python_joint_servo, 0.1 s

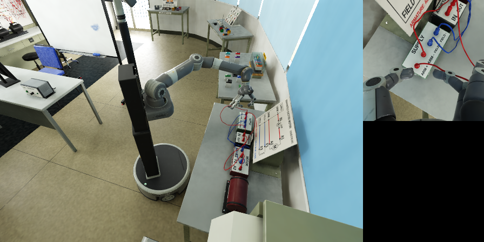R joints -33 79 -70 62 -112 -84 13, 755 -75 141, -4 -44 -89, -99 11 0, 42, tips 0 -34 158, 30 123 158, 0 31 160, -30 123 159. Torso joints 811. Base. Camera -4 -1008 1062, 16 70 -70, 97 -25 -3
arm.servo_j([-0.578, 1.377, -1.219, 1.084, -1.953, -1.464, 0.222])
arm.gripper.move(0.042)
arm.move_thumb(0.000, -0.034, 0.158)
arm.move_index(0.030, 0.123, 0.158)
arm.move_middle(0.000, 0.031, 0.160)
arm.move_ring(-0.030, 0.123, 0.159)
torso.move(0.811)
base.move(0.000, 0.000, 0.000)

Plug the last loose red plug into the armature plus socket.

arm.servo_j([-0.526, 1.289, -1.148, 1.120, -1.878, -1.473, 0.133])
arm.move_index(0.030, 0.125, 0.157)
arm.move_middle(0.000, 0.032, 0.160)
arm.move_ring(-0.030, 0.125, 0.157)
